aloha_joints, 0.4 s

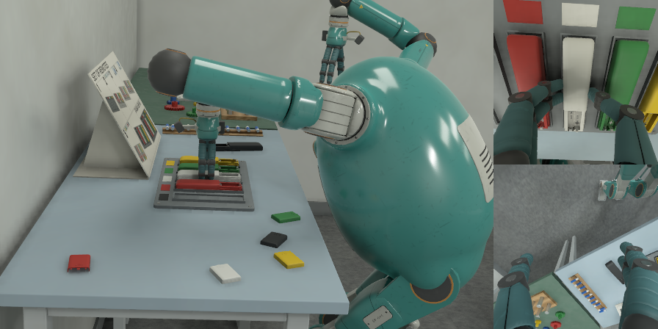R joints -40 94 104 121 -60 115 126, 283 -421 230, 0 0 -100, 0 100 0, 126, tips 0 -75 146, 12 74 147, -12 74 147. L joints 123 63 -88 120 -82 78 21, 429 107 31, -1 0 -100, 47 -88 0, 33, tips 0 25 145, 12 -24 146, -12 -24 147. Torso joints 357. Base. Camera -308 1510 537, 39 -87 -29, -90 -42 6
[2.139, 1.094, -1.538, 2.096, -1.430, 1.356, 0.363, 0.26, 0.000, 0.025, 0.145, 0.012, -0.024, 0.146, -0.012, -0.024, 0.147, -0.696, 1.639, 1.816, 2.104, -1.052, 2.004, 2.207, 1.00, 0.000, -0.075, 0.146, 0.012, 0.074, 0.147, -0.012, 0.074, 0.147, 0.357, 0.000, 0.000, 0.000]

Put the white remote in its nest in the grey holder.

[2.139, 1.094, -1.538, 2.097, -1.430, 1.357, 0.364, 0.25, 0.000, 0.026, 0.145, 0.012, -0.024, 0.146, -0.012, -0.024, 0.147, -0.696, 1.639, 1.816, 2.104, -1.052, 2.004, 2.206, 1.00, 0.000, -0.075, 0.146, 0.012, 0.074, 0.147, -0.012, 0.074, 0.147, 0.357, 0.000, 0.000, 0.000]
